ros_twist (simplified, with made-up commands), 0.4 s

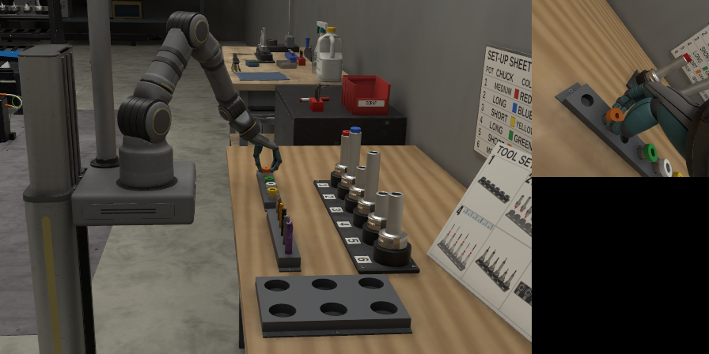R 386 324 50, 0 0 -100, 100 4 0, 21, tips 13 21 104, 20 55 105, 5 55 105. Base. Camera 211 -1543 616, 9 95 -30, 100 -9 2

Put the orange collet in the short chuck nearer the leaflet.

twist: {linear: {x: 0.000, y: -0.001, z: 0.044}, angular: {x: 0.00, y: 0.00, z: 0.00}}
gripper: {position: 0.006}
thumb: {thumb_x: 0.000, thumb_y: 0.000, thumb_z: 0.000}
index: {index_x: 0.000, index_y: 0.000, index_z: 0.000}
middle: {middle_x: 0.000, middle_y: 0.000, middle_z: 0.000}
cmd_vel: {linear: {x: 0.000, y: 0.000}, angular: {z: 0.000}}
